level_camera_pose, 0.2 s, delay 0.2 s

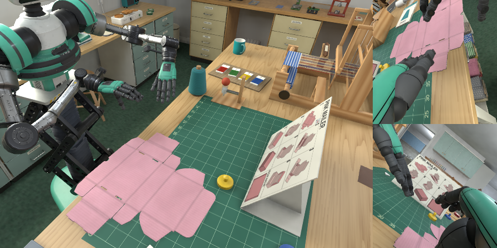R -215 589 844, 61 77 -19, 73 -64 -23, 96, tips 15 -12 123, 21 106 124, 4 106 125, -13 107 122, -28 104 102. L -86 612 963, 0 100 -1, 9 1 100, 28, tips 55 -104 74, 27 -140 101, 5 -153 102, -17 -145 97, -39 -121 88. Base. Camera 1615, 2 64 77, 100 -3 0
R446647461561577481573436477096t500500500i500500500m500500500r500500500l500500500 L479653491500600499509501600028t500500500i500500500m500500500r500500500l500500500 B500500500

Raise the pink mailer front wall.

L479653490500600499509501600028i500498497l499498497 B526438430
